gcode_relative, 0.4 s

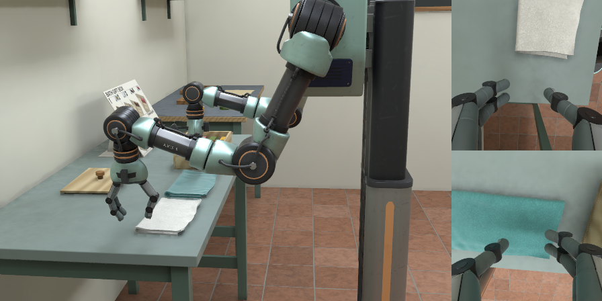R 467 -363 69, -1 2 -100, 14 -99 -2, 53, tips 0 -35 145, 12 34 147, -12 34 147. L 511 197 85, -1 -17 -98, -100 -1 1, 50, tips 0 34 146, 12 -33 147, -12 -33 147. Base. Camera 83 1461 563, 15 -96 -24, -99 -15 -2

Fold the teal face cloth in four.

T1 G91 G1 X3.1 Y-14.5 Z-22.7 A-0.3 B0.0 C-7.2 S52.1
T2 G91 G1 X0.9 Y0.1 Z0.0 A0.0 B0.0 C0.0 S49.9
